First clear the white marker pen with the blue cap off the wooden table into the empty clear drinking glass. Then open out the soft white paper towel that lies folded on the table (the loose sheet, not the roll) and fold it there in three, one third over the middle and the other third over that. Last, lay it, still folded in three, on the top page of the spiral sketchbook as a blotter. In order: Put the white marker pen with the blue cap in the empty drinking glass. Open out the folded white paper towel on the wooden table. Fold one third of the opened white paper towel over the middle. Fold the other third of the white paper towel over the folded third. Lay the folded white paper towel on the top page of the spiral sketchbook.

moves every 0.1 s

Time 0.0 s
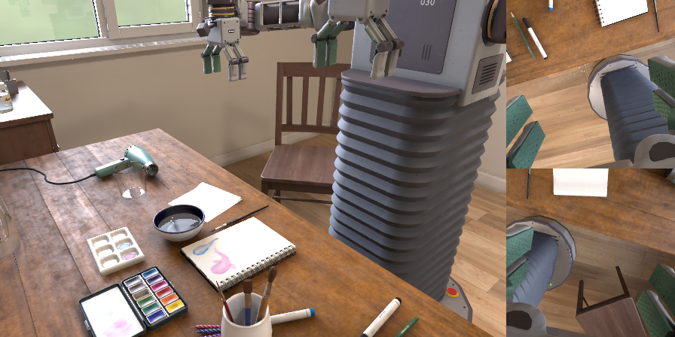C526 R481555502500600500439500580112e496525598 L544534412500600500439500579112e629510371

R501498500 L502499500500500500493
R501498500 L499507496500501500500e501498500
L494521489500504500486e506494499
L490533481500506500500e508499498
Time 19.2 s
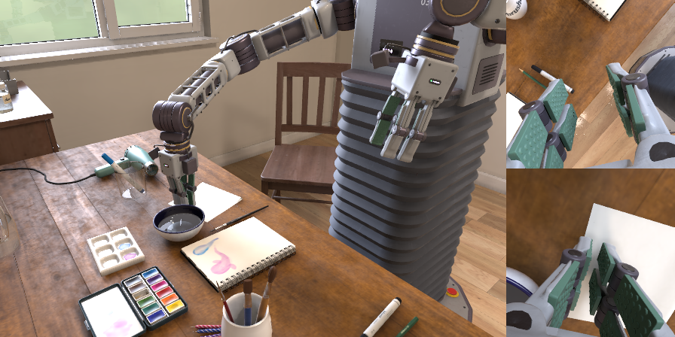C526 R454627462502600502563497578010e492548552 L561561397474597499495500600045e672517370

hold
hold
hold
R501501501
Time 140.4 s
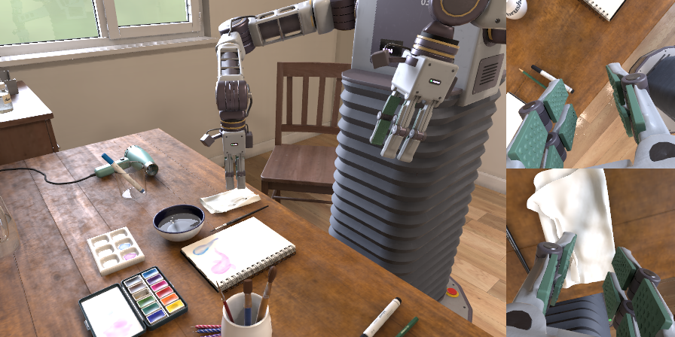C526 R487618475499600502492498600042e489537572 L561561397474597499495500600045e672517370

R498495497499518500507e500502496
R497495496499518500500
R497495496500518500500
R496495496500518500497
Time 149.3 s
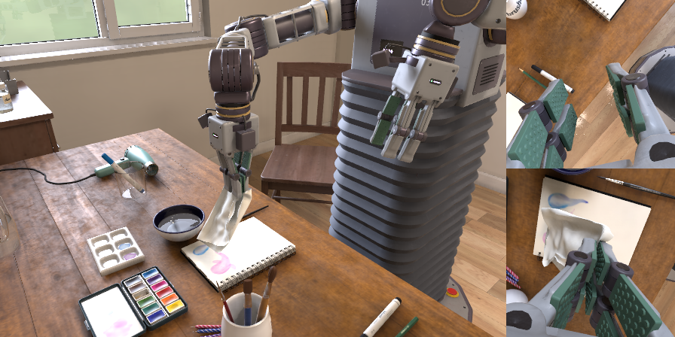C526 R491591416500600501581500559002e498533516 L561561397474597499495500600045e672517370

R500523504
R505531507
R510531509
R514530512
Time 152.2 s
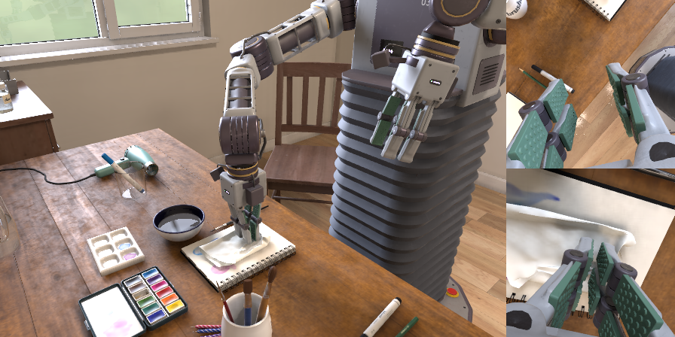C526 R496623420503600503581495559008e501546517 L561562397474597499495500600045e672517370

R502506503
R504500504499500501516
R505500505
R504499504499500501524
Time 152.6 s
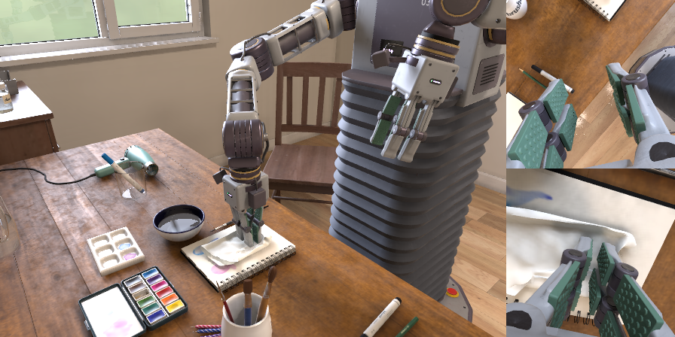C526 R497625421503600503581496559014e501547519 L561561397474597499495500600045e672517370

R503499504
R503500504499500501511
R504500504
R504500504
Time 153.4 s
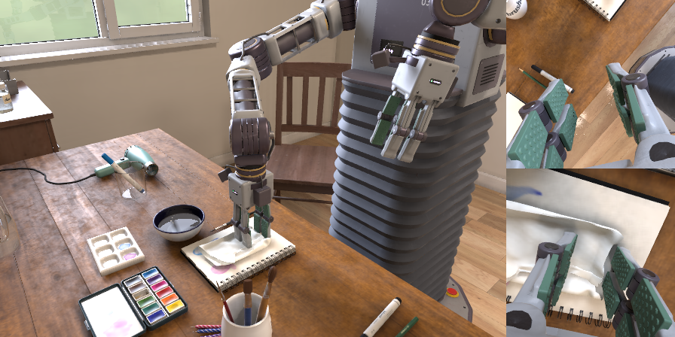C526 R499624422501600501581498559040e500547521 L561561397474597499495500600045e672517370

R501472502
R500461505
R499460513500499500507
R496461525500497500500
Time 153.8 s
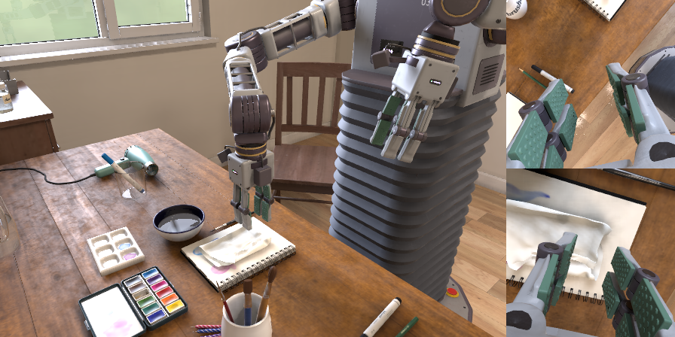C526 R499611425501600501580498559044e496542524 L561561397474597499495500600045e672517370

R493464536500496500509
R492467544500495500500
R493470547500494500507
R491471548501494500500
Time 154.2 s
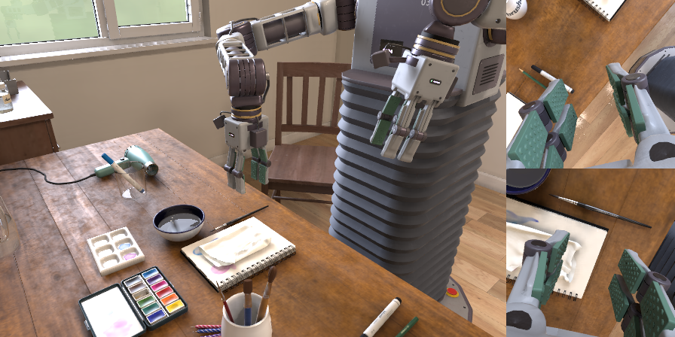C526 R497598441500600500576500565059e489536541 L561561397474597499495500600045e672517370

R489471549501494500508
R489471549501494499500
R491472548500495499504
R493474541500496500500
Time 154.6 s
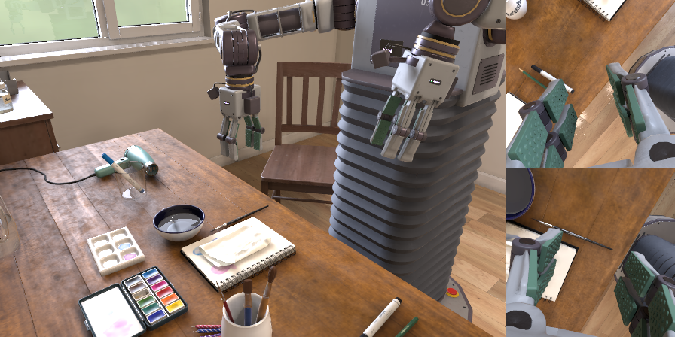C526 R493586461500600500570500571069e487531561 L561561397474597499495500600045e672517370

R494478531501496500500
R496487517
hold
hold
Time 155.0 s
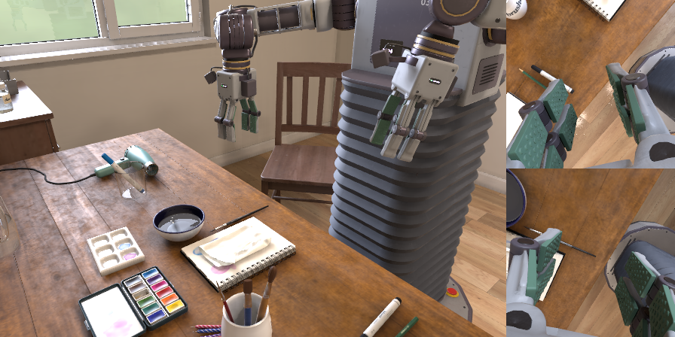C526 R491581469500600500568500573069e487528569 L561561397474597499495500600045e672517370

R501499501500500500500
hold
hold
hold
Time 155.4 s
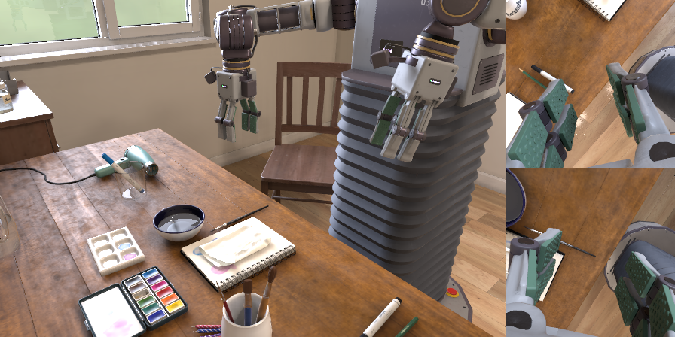C526 R491581469500600500568500573069e487528569 L561561397474597499495500600045e672517370

hold
hold
hold
hold
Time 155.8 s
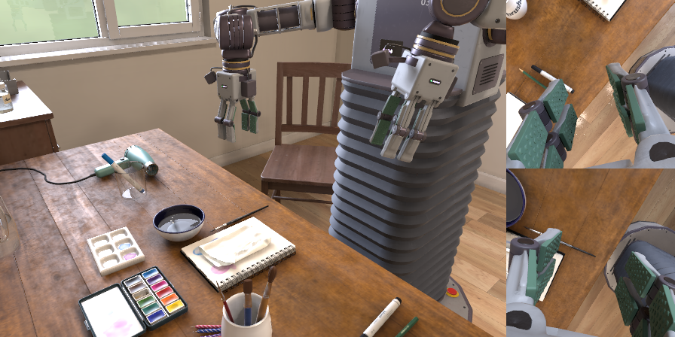C526 R491581469500600500568500573069e487528569 L561561397474597499495500600045e672517370

hold
hold
hold
hold
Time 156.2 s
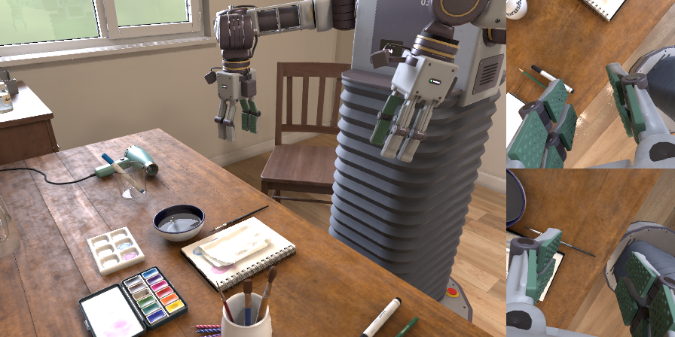C526 R491581469500600500568500573069e487528569 L561561397474597499495500600045e672517370

done
